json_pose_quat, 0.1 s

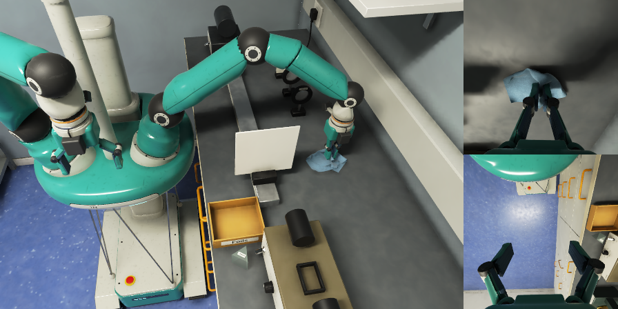R 368 51 269, 0 0 -100, 0 100 0, 96. L 202 695 28, 0 0 -100, -3 100 0, 6. Camera 872 263 823, -66 11 -74, 16 99 1
{"right": {"position": [0.368, 0.051, 0.269], "rotation": [0.000, 0.000, -1.000, 0.000], "gripper": 0.096}, "left": {"position": [0.202, 0.695, 0.028], "rotation": [0.000, -0.016, 1.000, -0.001], "gripper": 0.006}}

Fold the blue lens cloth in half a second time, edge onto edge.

{"left": {"position": [0.202, 0.695, 0.023], "gripper": 0.016}}
